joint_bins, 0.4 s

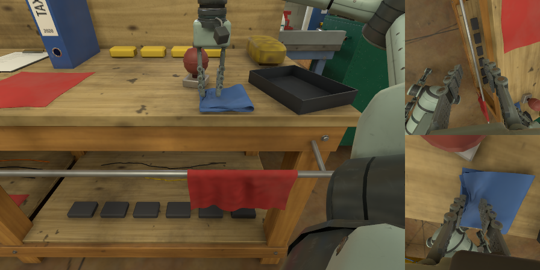R joints 140 72 -127 96 105 -100 65, 486 -445 893, 0 0 -100, -71 -71 0, 29. L joints 134 26 -116 69 -50 80 -98, 651 103 1047, 25 -24 -94, 66 -67 34, 44. Torso joints 229. Camera 130 -62 1106, 58 -58 -58, -70 -71 0

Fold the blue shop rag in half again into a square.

130 113 136 114 136 112 129 122 128 128 128 128 128 128 128 97 128
